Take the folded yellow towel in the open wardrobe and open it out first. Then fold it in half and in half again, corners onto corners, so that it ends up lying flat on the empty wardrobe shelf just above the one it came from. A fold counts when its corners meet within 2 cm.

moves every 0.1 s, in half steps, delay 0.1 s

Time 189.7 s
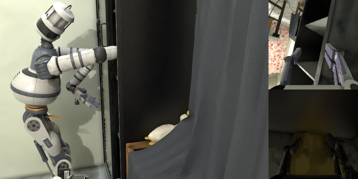C518 R550610676577562516529489405080e450573628 L426670698573538443553522582070e424594737

R481484561517500507500
R479486571515500508500
R486492552510500506500
hold
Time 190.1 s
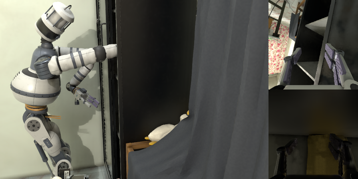C518 R546606688573565523529501404090e449573634 L426670698573538443553522582070e424594737

R499502503
hold
hold
R478494487504504500500e505474444
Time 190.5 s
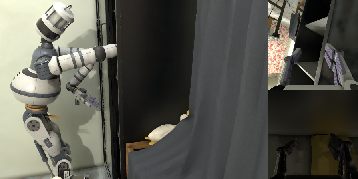C518 R546606689572565524529502404090e449573637 L426670698573538443553522582070e424594737

R451488473509506500500e506452401
R431482461513508503500
R421484459512510505500
R416486457513512507500
